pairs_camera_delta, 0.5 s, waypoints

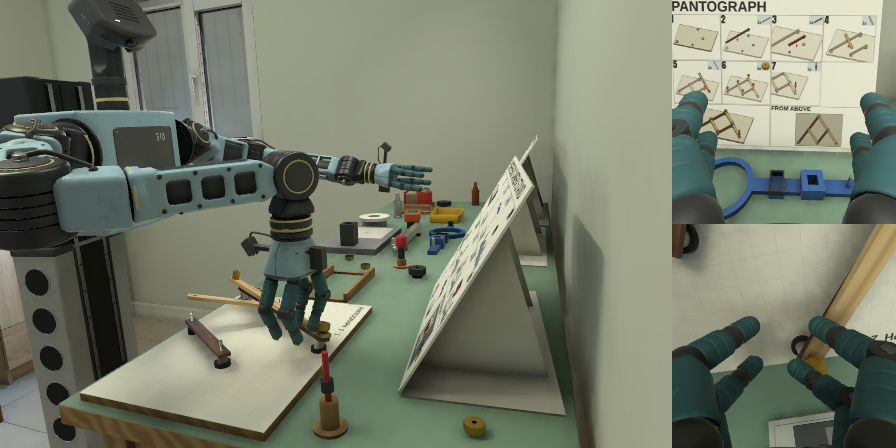R -56 148 706, 4 98 20, 52 -20 83, 36, tips 18 -26 131, 19 26 130, -19 10 126, -19 -26 131. L 241 -125 1334, 94 14 -32, -35 21 -91, 112, tips 19 66 131, 19 -66 131, -19 -66 131, -19 66 131. Base. Camera 326, -5 -98 -20

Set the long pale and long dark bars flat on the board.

R: position x=+12 y=+6 z=-3 rotation rx=-3.1 ry=-60.3 rz=-12.6 grip=+30 thumb thumb_x=+0 thumb_y=+0 thumb_z=+0 index index_x=+0 index_y=+29 index_z=+1 middle middle_x=+0 middle_y=+41 middle_z=+3 ring ring_x=+0 ring_y=+0 ring_z=+0 | L: position x=+7 y=+5 z=+5 rotation rx=-0.3 ry=-0.1 rz=+0.5 | base forward=+0 left=+1 turn_left=+0.3
